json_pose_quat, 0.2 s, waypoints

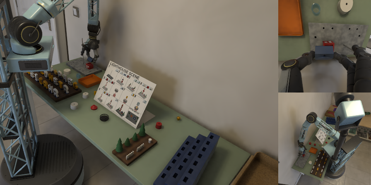R 430 497 129, -8 11 -99, -51 85 13, 53, tips 0 -41 176, 30 95 176, 0 36 178, -30 95 176. Base. Camera 332 -1312 951, 24 81 -54, 97 -24 8
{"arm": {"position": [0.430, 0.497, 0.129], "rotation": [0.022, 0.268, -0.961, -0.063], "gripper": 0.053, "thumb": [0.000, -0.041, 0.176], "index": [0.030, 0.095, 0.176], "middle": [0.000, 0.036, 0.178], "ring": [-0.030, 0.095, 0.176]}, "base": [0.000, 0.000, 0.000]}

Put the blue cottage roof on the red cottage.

{"arm": {"position": [0.416, 0.521, 0.109], "rotation": [0.019, 0.260, -0.963, -0.065], "gripper": 0.039, "thumb": [0.000, -0.034, 0.175], "index": [0.030, 0.094, 0.177], "middle": [0.000, 0.024, 0.176]}}
